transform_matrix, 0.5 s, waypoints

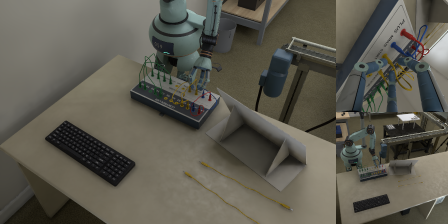R 259 331 99, 67 15 -73, 71 15 68, 30, tips 0 -21 147, 20 12 148, -21 12 148. Base. Camera 1338 881 1147, -58 -39 -71, -56 83 0
matrix: -0.212 0.713 0.668 0.259 0.977 0.154 0.146 0.331 0.002 0.684 -0.730 0.099; gripper: 0.030; thumb: 0.000 -0.021 0.147; index: 0.020 0.012 0.148; middle: -0.021 0.012 0.148
base: 0.000 0.000 0.000

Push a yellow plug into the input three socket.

matrix: -0.212 0.714 0.667 0.246 0.977 0.154 0.146 0.333 0.002 0.683 -0.730 0.149; gripper: 0.025; index: 0.018 0.011 0.147; middle: -0.019 0.011 0.147
